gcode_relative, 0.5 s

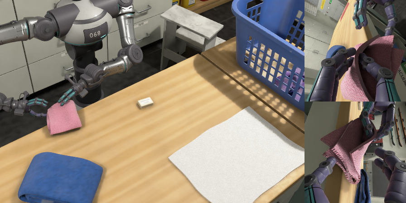R 253 -319 28, 64 76 -14, 9 11 99, 50, tips 0 -31 96, 8 30 97, -8 30 97. L 282 -260 57, 21 -96 -20, -47 8 -88, 1, tips 0 9 98, 8 -4 98, -8 -3 99. Camera 1234 -649 1076, -53 46 -71, 61 79 5

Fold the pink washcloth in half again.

T1 G91 G1 X6.1 Y10.5 Z-1.3 A0.0 B0.0 C0.0 S49.9
T2 G91 G1 X-2.3 Y1.0 Z-0.5 A0.0 B0.0 C0.0 S0.3
